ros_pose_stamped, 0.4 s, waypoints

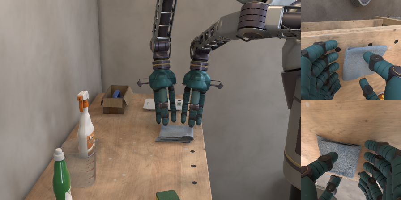R 246 -680 58, 12 27 -96, -68 -68 -28, 74, tips 0 -52 232, 37 50 234, 0 50 234, -37 50 234. L 164 -590 57, 27 11 -96, 69 68 27, 71, tips 0 51 232, 37 -49 235, 0 -49 235, -37 -49 235. Camera 1315 471 699, -61 -72 -33, -76 65 0
right_pose: {position: {x: 0.2462, y: -0.6803, z: 0.0581}, orientation: {x: -0.916, y: 0.372, z: -0.007, w: 0.149}}
right_gripper: {position: 0.0739}
right_thumb: {thumb_x: 0.0000, thumb_y: -0.0521, thumb_z: 0.2317}
right_index: {index_x: 0.0368, index_y: 0.0497, index_z: 0.2344}
right_middle: {middle_x: 0.0000, middle_y: 0.0501, middle_z: 0.2344}
right_ring: {ring_x: -0.0368, ring_y: 0.0502, ring_z: 0.2343}
left_pose: {position: {x: 0.1643, y: -0.5898, z: 0.0570}, orientation: {x: 0.389, y: 0.910, z: 0.105, w: 0.102}}
left_gripper: {position: 0.0712}
left_thumb: {thumb_x: 0.0000, thumb_y: 0.0507, thumb_z: 0.2324}
left_index: {index_x: 0.0368, index_y: -0.0488, index_z: 0.2352}
left_middle: {middle_x: 0.0000, middle_y: -0.0489, middle_z: 0.2348}
left_ring: {ring_x: -0.0368, ring_y: -0.0489, ring_z: 0.2351}

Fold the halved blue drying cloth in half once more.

right_pose: {position: {x: 0.2646, y: -0.6678, z: 0.0732}, orientation: {x: -0.935, y: 0.346, z: 0.022, w: 0.081}}
right_gripper: {position: 0.1275}
right_thumb: {thumb_x: 0.0000, thumb_y: -0.0801, thumb_z: 0.2318}
right_index: {index_x: 0.0369, index_y: 0.0776, index_z: 0.2345}
right_middle: {middle_x: 0.0000, middle_y: 0.0775, middle_z: 0.2345}
right_ring: {ring_x: -0.0369, ring_y: 0.0776, ring_z: 0.2344}
left_pose: {position: {x: 0.1663, y: -0.5682, z: 0.0723}, orientation: {x: 0.421, y: 0.903, z: 0.040, w: 0.072}}
left_gripper: {position: 0.1255}
left_thumb: {thumb_x: 0.0000, thumb_y: 0.0795, thumb_z: 0.2319}
left_index: {index_x: 0.0369, index_y: -0.0769, index_z: 0.2348}
left_middle: {middle_x: 0.0000, middle_y: -0.0768, middle_z: 0.2344}
left_ring: {ring_x: -0.0369, ring_y: -0.0767, ring_z: 0.2346}
